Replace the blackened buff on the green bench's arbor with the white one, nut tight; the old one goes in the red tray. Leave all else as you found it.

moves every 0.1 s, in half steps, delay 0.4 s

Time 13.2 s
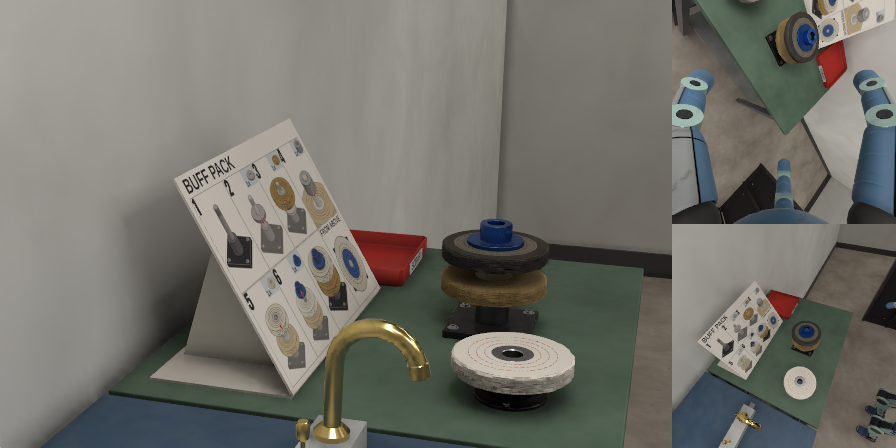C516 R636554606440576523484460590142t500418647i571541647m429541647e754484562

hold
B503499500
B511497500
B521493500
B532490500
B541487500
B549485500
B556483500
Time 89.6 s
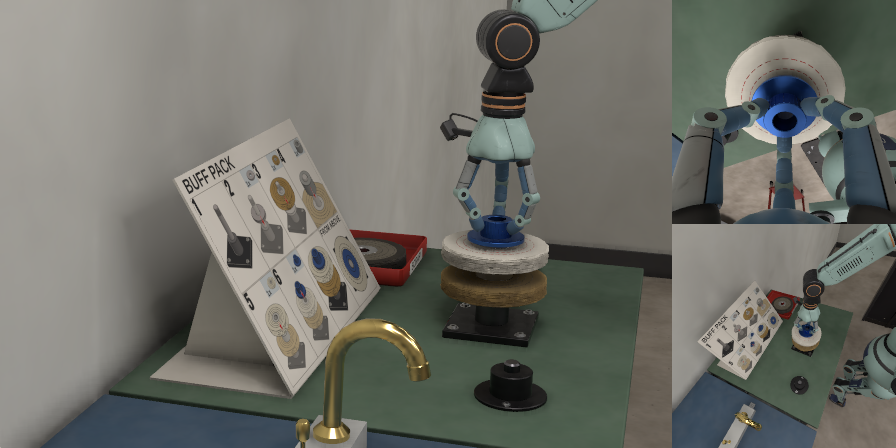C516 R560603627500600500596500530038t500474647i524514646m477514646e633490633

R500500500502426499500t500493499i505503500
R500500500500406500500
R500500500500396500500
R500500500500396500500
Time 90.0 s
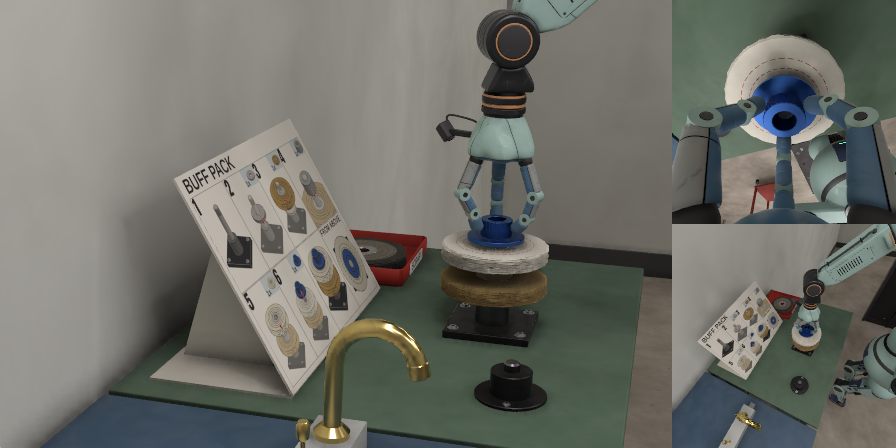C516 R561603627500600500592500540046t500470647i527516646m473515646e633489633

R500500500500394500500
R500500500500396500500
R500500500502396501500
R500500500502394499500
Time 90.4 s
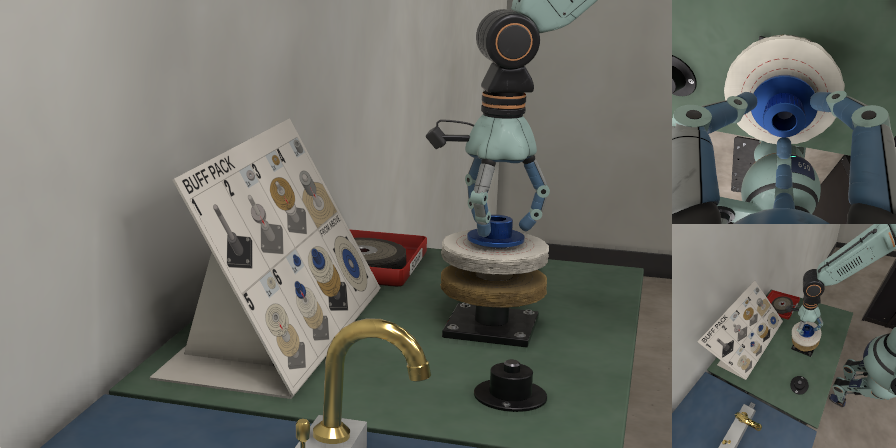C516 R561603627500600500544500590062t500461646i534520647m466520647e633490632

R500500500501394498500
R500500500500396500500
R500500500500396500500
R500500500502396501500
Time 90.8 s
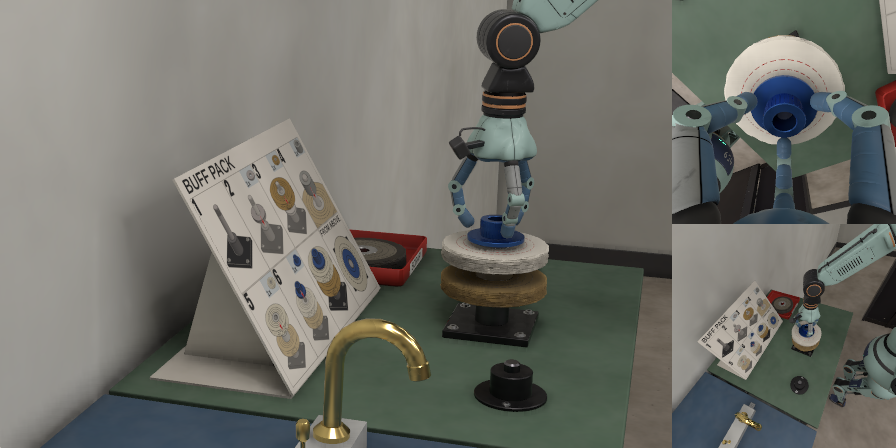C516 R561603627500600500467500594062t500461646i534520647m466520647e633489633

R500500500502396501500
R500500500501396498500
R500502500501396498500
R500502500500394500500
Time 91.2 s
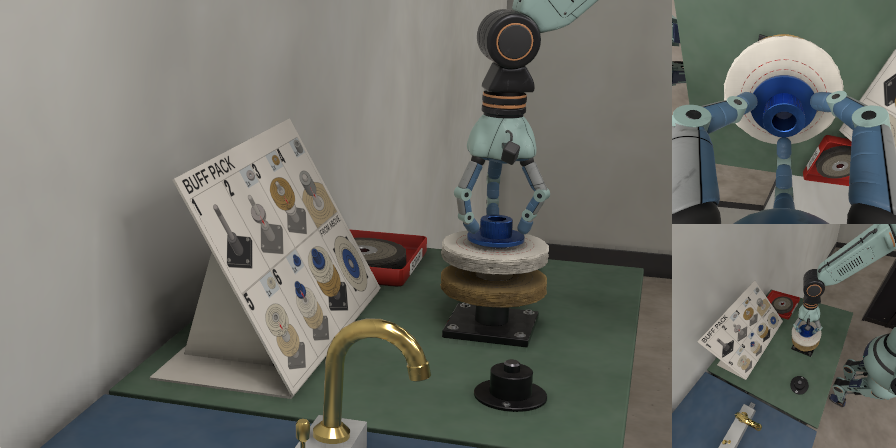C516 R561603627500600500409500542062t500461646i534520647m466520647e633489633

R500500500502396501500
R500498500502394501500
R500500500502396499500
R500500500501396498500
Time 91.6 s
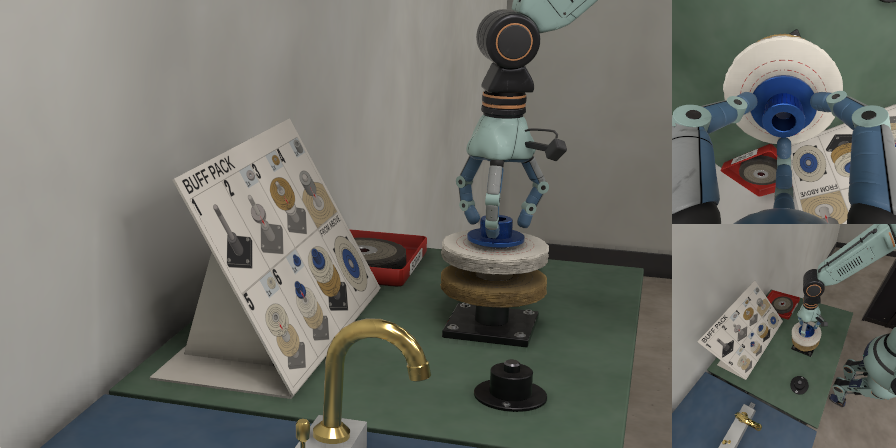C516 R561603627500600500407500465062t500461646i534520647m466520647e633490633

R500500500500396500500
R500500500500396500500
R500500500502396501500
R500500500502396501500
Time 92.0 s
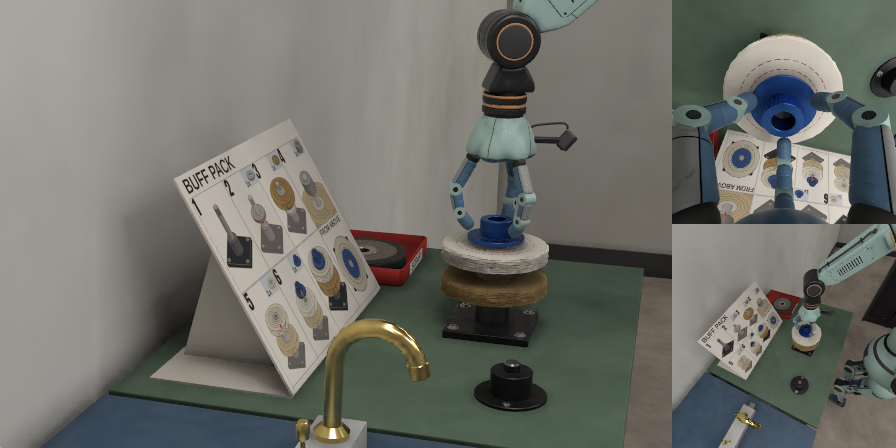C516 R561603627500600500451500413062t500461646i534520647m466520647e633489633

R500500500502394501500
R500500500500396500500
R500500500501394498500
R500500500502404501500
